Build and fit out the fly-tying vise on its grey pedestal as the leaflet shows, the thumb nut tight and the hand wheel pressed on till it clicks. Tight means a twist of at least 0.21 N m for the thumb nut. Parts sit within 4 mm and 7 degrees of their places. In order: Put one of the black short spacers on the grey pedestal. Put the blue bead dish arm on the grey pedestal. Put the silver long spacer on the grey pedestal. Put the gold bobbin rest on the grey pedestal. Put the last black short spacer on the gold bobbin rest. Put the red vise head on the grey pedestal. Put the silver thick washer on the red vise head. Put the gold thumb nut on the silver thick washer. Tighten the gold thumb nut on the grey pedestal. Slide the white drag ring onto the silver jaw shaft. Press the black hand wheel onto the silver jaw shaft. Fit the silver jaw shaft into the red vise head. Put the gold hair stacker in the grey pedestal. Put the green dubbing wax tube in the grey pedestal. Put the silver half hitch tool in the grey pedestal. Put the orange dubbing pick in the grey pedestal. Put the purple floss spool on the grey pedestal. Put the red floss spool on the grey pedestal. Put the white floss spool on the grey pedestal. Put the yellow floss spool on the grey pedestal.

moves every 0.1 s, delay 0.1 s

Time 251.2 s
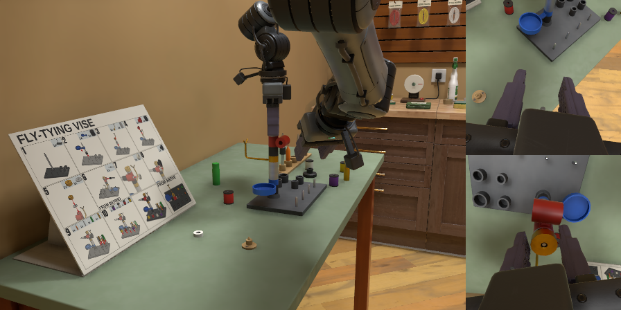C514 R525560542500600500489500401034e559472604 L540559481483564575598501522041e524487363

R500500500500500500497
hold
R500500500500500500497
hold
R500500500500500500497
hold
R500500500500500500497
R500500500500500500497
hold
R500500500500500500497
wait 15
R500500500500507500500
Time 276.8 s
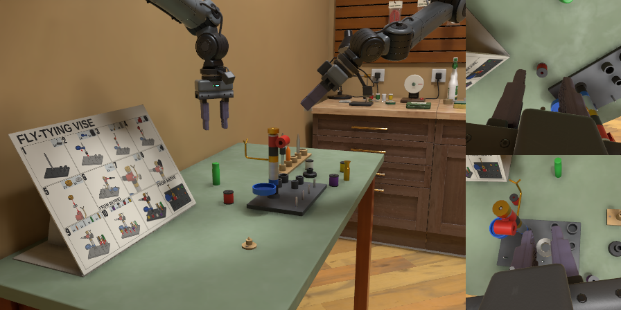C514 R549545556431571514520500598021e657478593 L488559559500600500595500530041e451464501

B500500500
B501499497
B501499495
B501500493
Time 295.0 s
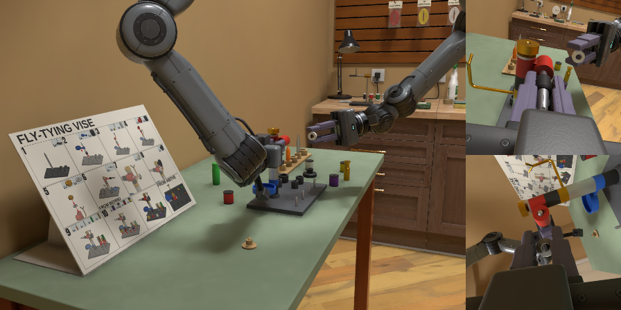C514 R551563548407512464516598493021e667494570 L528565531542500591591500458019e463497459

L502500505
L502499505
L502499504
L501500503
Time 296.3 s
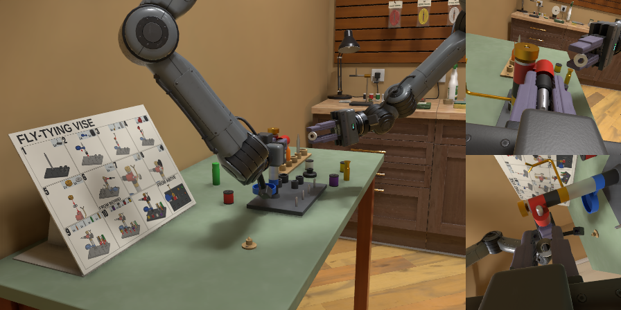C514 R551563548407512464516598493021e667494570 L529565534543500591591500457019e464498460

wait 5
L500499502
hold
L501500502
hold
L500500501
hold
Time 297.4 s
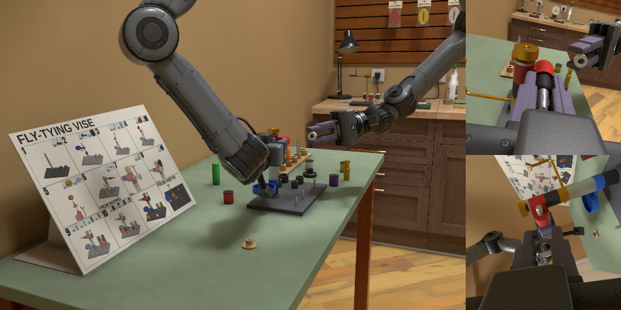C514 R551563548407512464516598493021e667494570 L530565534542500591591500458019e464498461

hold
hold
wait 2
R495500502
R490500505
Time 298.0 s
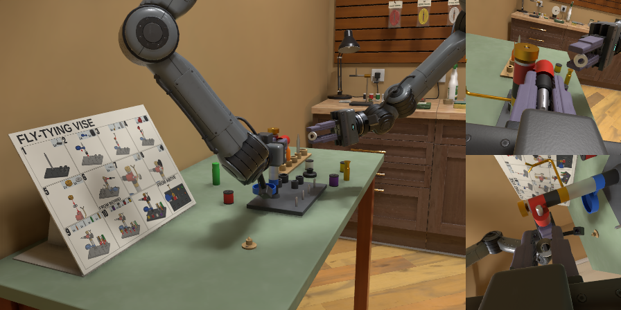C514 R551563548407512464516598493021e667494570 L530565534542500591591500458019e464498460

R483501508
R479503510500501500500
R477503510
R479502509
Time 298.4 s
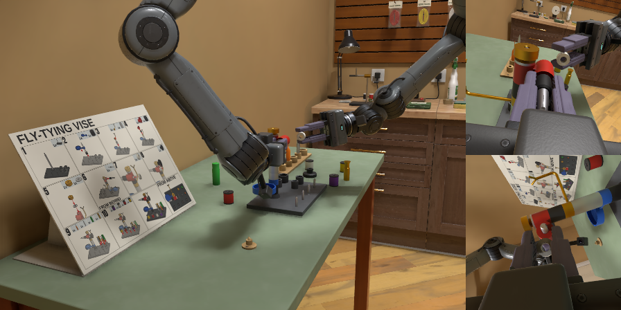C514 R543564551407512465515599492021e662496571 L530565534543500591591500457019e464498460

R484502506
R490501503
R495501500
R498501499
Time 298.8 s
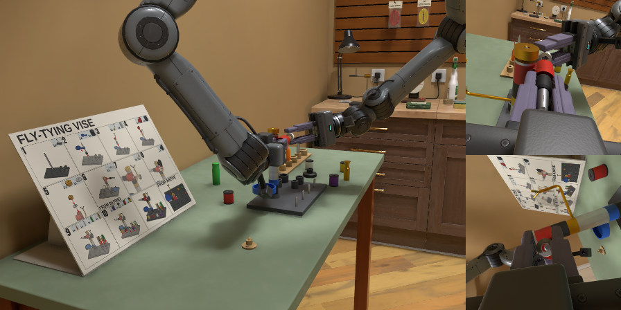C514 R536564553407512465516598492021e656499571 L530565534543500590590500457019e464498461

hold
R500500499
hold
hold
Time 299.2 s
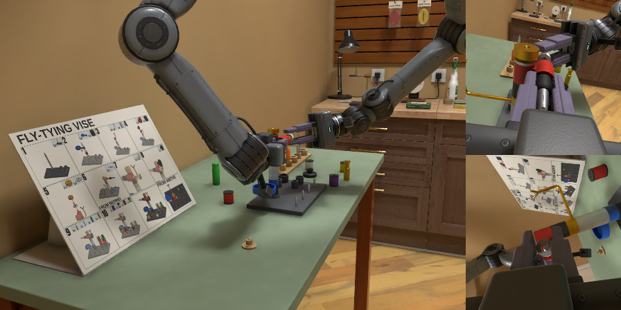C514 R536565552407512465516598492021e655499571 L530565534543500591591500457019e464498460

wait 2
R499500498
R498500497
hold
R499500498
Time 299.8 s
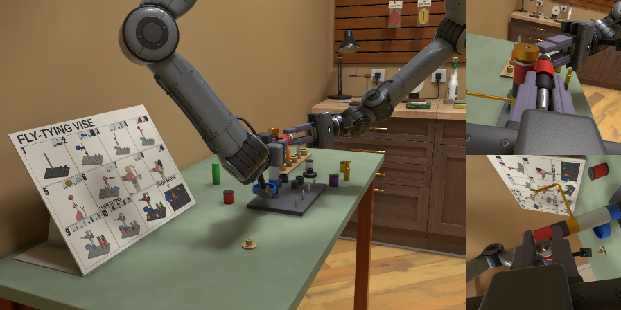C514 R536565552407512465516598492021e655499571 L530565534543500591591500457019e464498460

R499500498
R499500498
R499500498
R498500498
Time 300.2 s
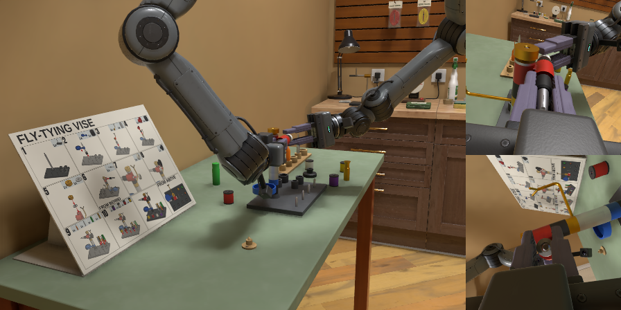C514 R535565551407512465516598492021e655500571 L530565534543500591591500457019e464498460

R498499498
R498500497
R498500497
R498500496
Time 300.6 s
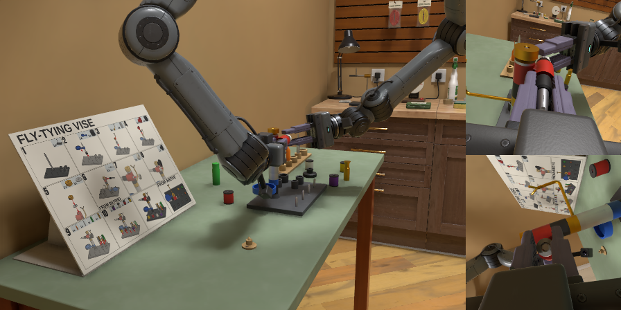C514 R534565549407512465516598492021e655500570 L530565534543500591591500457019e464498460

R499500496
R499500496
R499500497
R499500497
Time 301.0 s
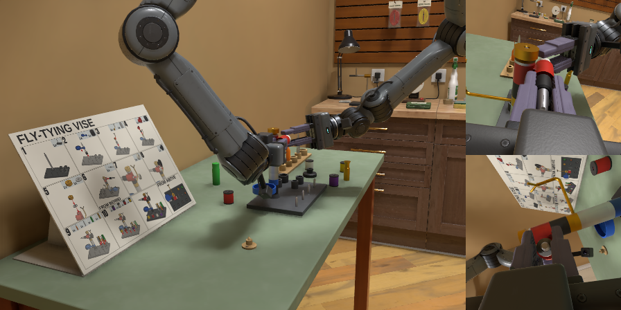C514 R534565547407512465515598492021e654501569 L530565534543500590590500457019e464498460

R499500497
R499500498
hold
R499501499
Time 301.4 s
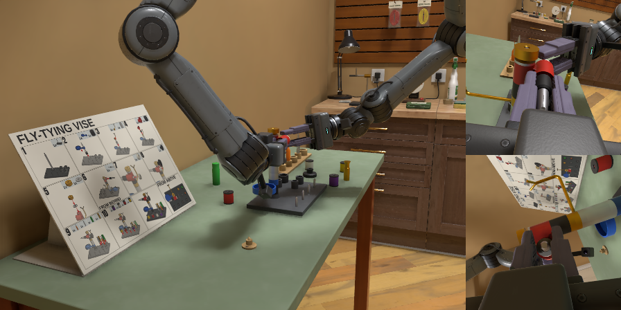C514 R533565546407512465516598492021e654501569 L530565534543500590590500457019e464498461

hold
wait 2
R500500500500500500515
hold
hold
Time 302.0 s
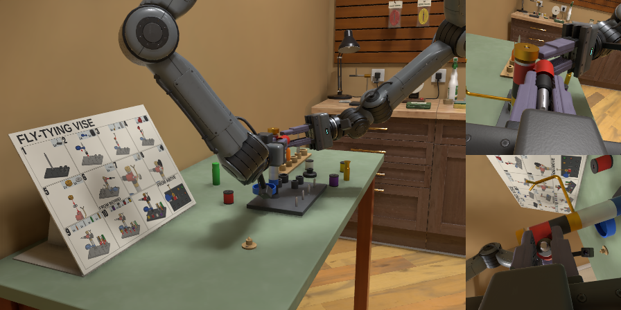C514 R533565546407512465515599492021e654501569 L530565534543500591591500457019e464498460

hold
hold
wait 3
R509499505500500500524
R518499511501501499500e513491506
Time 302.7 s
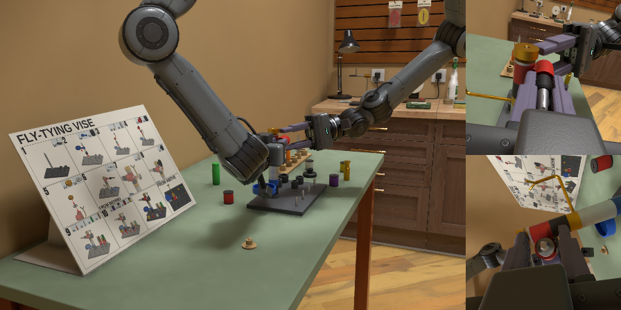C514 R533565546407512465515598492036e654501569 L530565534542500591591500458019e464498460

R525498518503501498500
R526497521506502496500
R520500521509503494500
R511503519510504492500
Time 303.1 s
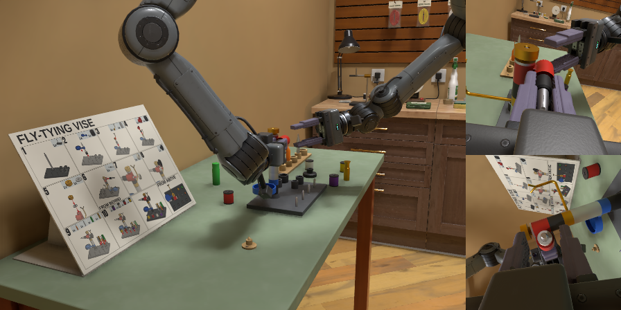C514 R543564553407517468519598497046e662495572 L530565534543500590590500457019e464498460

R506504519511505491500
R507504519512505491500
R507504518512504492500
R507505519512504492500
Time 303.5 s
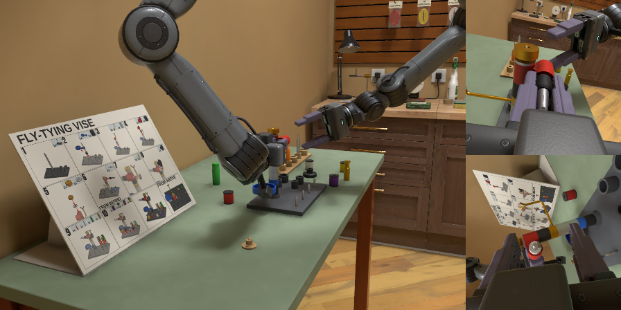C514 R547566561408533479532594512060e667491574 L530565534543500591591500457019e464498460

R508505518512505491500
R509506518512505491500
R509506517511504491500e504494503
R508506517511504491500
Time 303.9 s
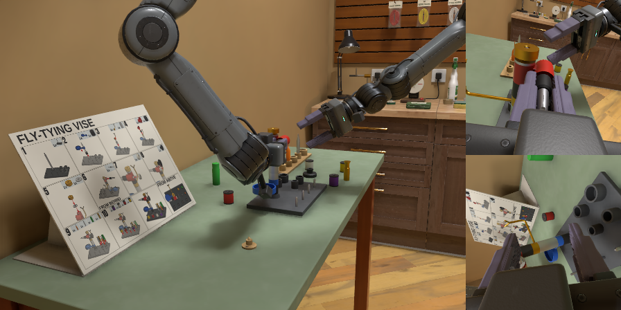C514 R550568569413548492545586526060e670488574 L530565534542500591591500458019e464498460

R507506518512505491500
R505506516512505492500
R504506516512505492500
R504507515512505491500
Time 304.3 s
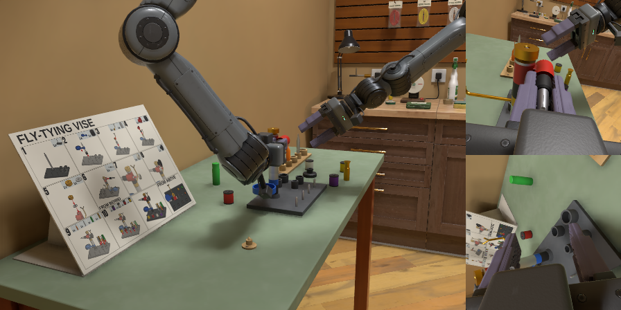C514 R553571577419559508557573537060e671487575 L530565534542500591591500458019e464498460

R504508514512504491500
R503509512511504491500e492506500
R503508511511505491500
R503506512512505492500
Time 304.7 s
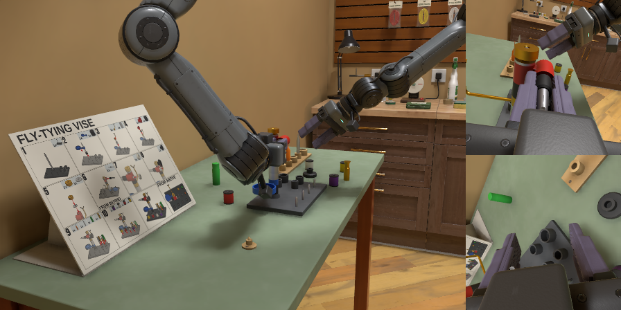C514 R554575583429566524569558545060e669489574 L530565534542500591591500458019e464498460

R504507512512505492500
R503507513512505491500
R503506513512505491500
R504506513512505491500
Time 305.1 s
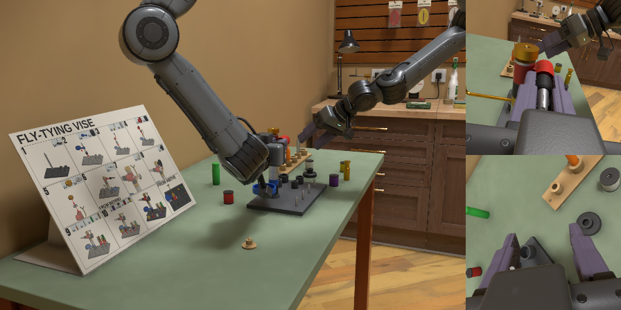C514 R556578588440569541578539548060e665494572 L530565534542500591591500458019e464498460

R504506513512504491500
R504505512512504491500e481511498
R504504512512505492500
R503506511512505492500
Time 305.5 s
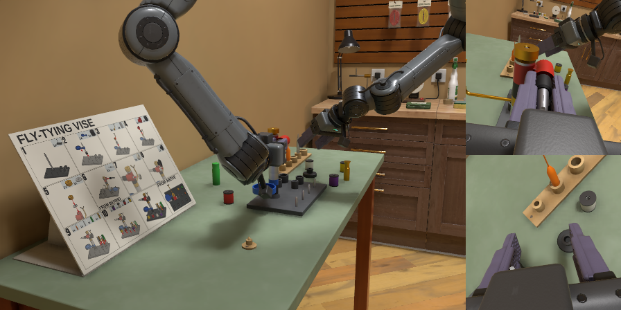C514 R557581594452567557585519548060e658499570 L530565534542500591591500458019e464498460

R503517509511504492500
R502527507509504493500
R501532505505503496500
R500531502e482510490
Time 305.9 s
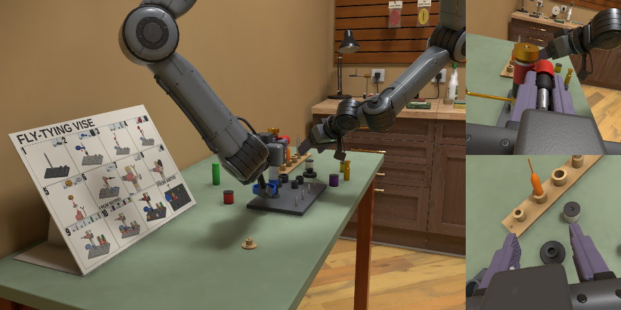C514 R559588598464561570590502544060e647505565 L530565534542500591591500458019e464498460

R501524501
R501517500
R501511500
R501505501
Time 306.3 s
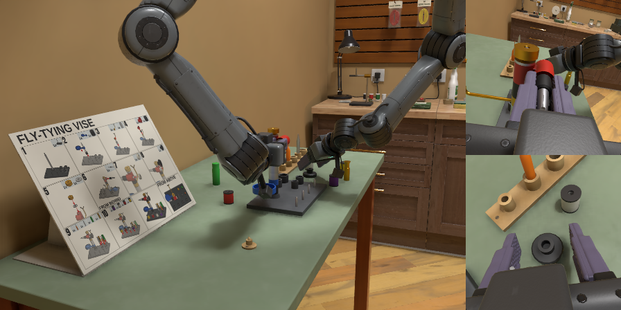C514 R559599599465560572590500544060e641509561 L530565534543500591591500457019e464498460

R500502501
R499501501
hold
hold
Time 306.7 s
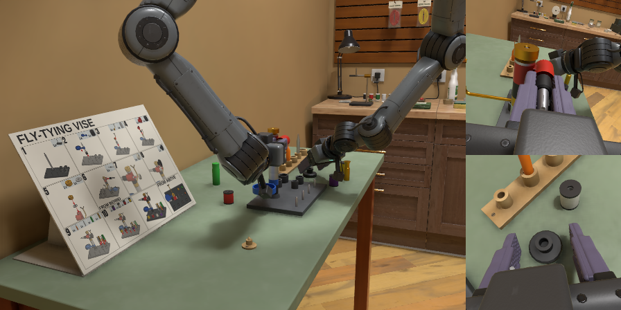C514 R559601599465561572590500544060e640509561 L530565534542500591591500458019e464498460

hold
R500501501
R499503502
R498505503
R499505502
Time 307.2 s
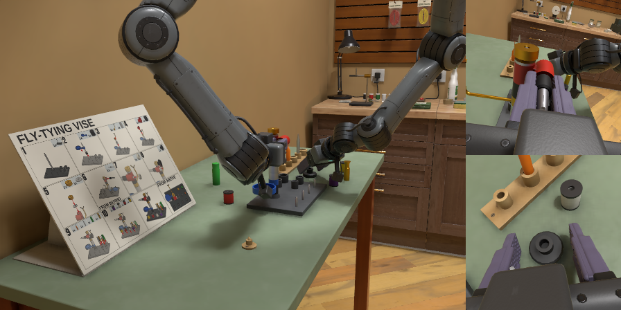C514 R558601599465561572590500544060e640509560 L530565534542500591591500458019e464498460

R500503501
R500503501
R499503501
R499503500
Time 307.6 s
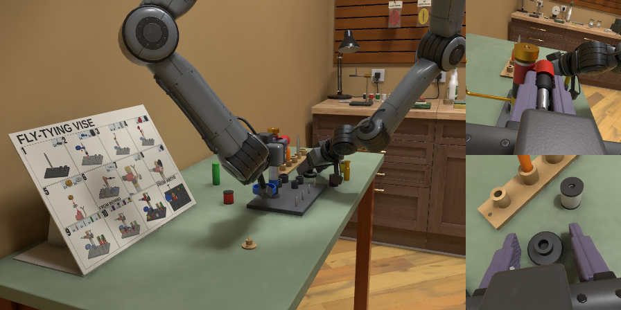C514 R558603600465561572590500544060e638510560 L530565534542500591591500458019e464498460

hold
R500501500
hold
R500500500
hold
R500500500500500500460
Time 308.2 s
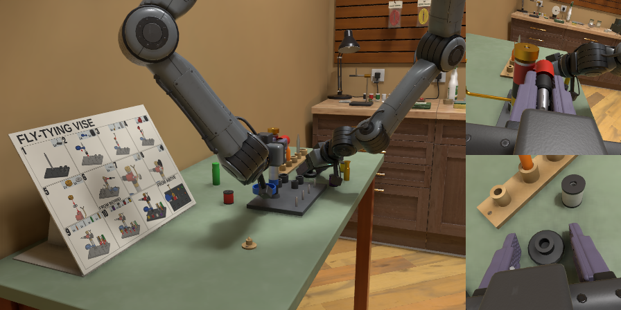C514 R558604600465561571590500544060e637510559 L530565534542500591591500458019e464498460

R500500500500500500460
R500500500500500500460
hold
R500500501500500500460
R500500501500500500490
R500500501500500500490
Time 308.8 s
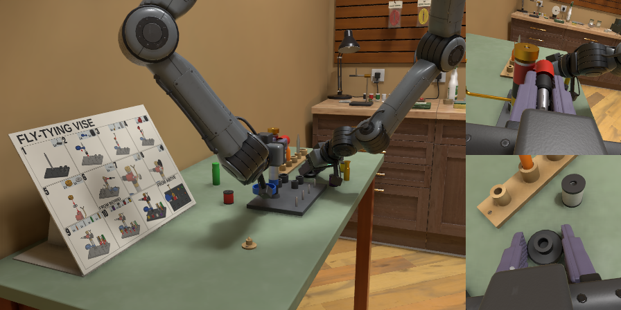C514 R558604600465561571590500544042e637510559 L530565534542500591591500458019e464498460

R500500500500500500490
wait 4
R500490500
R501480499e511493510
R500471500501499499500
R499466499502499498500
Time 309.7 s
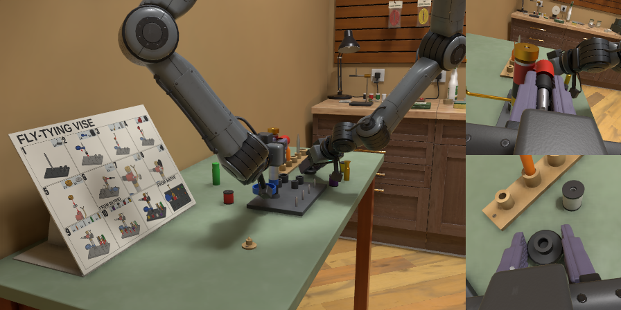C514 R558600599465561571590500544042e640509561 L530565534543500591591500457019e464498461

R499469496505498495500
R499476493508496492500
R499484493509495491500e491501504
R499489493509495490500
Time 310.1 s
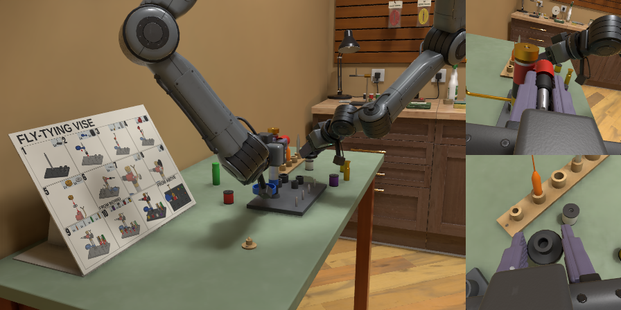C514 R558587597467558574588491547042e643506565 L530565534542500591591500458019e464498460

R499490492509495490500
R499490492509495490500
R500491493509495490500
R499491493509495490500e495506487
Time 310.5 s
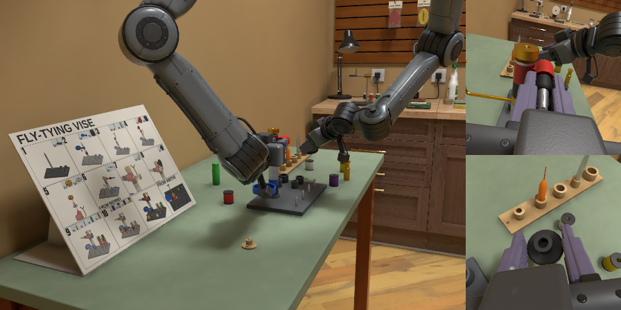C514 R558582594469553579581471551042e639508565 L530565534542500591591500458019e464498460

R499491492509495490500e498508482
R499491491509495490500e499507483
R499491492509494490500e500507484
R500491493509495490500e502506482
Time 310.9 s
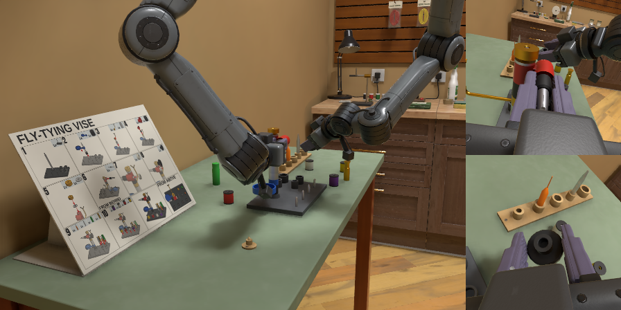C514 R557578590470547583571452552042e637510558 L530565534542500591591500458019e464498460

R499490492509495490500e504506478
R499490492509495490500e506506476
R499490491509495490500e505505477
R498490491509494490500e504504479
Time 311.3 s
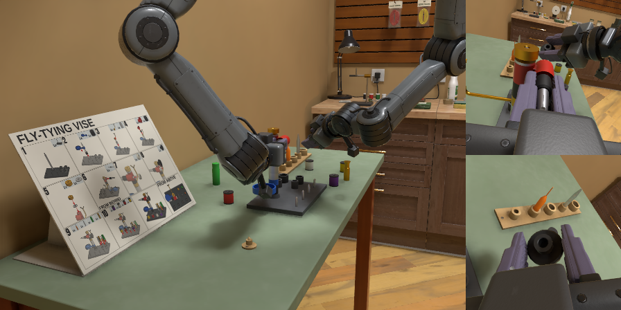C514 R557574587469540586557435550042e639513549 L530565534542500591591500458019e464498461

R497491491509494491500e502504480
R496493490509495491500e500504481
R494494488509495490500e497503482
R493494488509495490500e496503483
